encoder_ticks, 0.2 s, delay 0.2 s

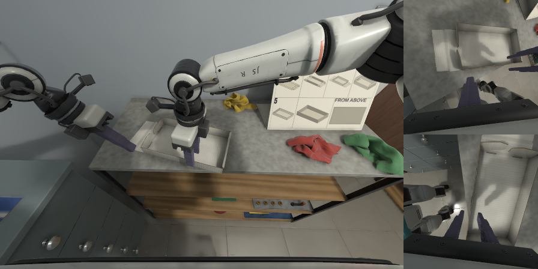R joints 109 7 -108 96 -72 73 10, 395 28 964, 0 0 -100, 96 -29 0, 40. L joints 92 72 -90 117 -75 71 29, 415 231 988, 10 -40 -91, -26 -90 36, 0. Torso joints 385. Base. Head 0 49. Camera 149 0 1351, 66 0 -75, 0 -100 0
3290,2122,817,3141,1231,2877,2167,40,3098,2872,1027,3381,1191,2861,2379,0,385,0,0,2048,2048,2601

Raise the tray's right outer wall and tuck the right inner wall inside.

3290,2123,816,3142,1231,2876,2170,40,3071,2922,1026,3420,1204,2793,2515,0,385,0,0,2048,2050,2600
